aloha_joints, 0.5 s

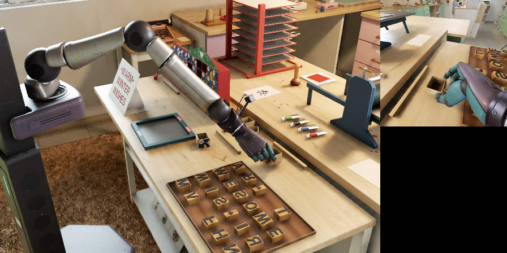R joints 47 74 -6 60 87 -10 -20, 539 -597 46, 56 -15 -82, -26 -97 0, 25, tips 15 19 124, 15 73 125, 6 44 66, -10 40 59, -21 40 54. Torso joints 744. Base. Camera -396 -1256 788, 58 66 -49, 74 -67 -3
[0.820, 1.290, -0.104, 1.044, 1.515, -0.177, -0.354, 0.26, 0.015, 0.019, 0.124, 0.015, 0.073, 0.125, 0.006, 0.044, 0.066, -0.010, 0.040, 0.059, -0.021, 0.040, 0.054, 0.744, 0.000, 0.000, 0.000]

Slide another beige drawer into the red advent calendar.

[0.740, 1.066, -0.105, 1.327, 1.336, -0.231, -0.135, 0.10, 0.016, 0.031, 0.123, 0.016, 0.060, 0.123, 0.006, 0.045, 0.063, -0.010, 0.042, 0.056, -0.022, 0.042, 0.051, 0.744, 0.000, 0.000, 0.000]
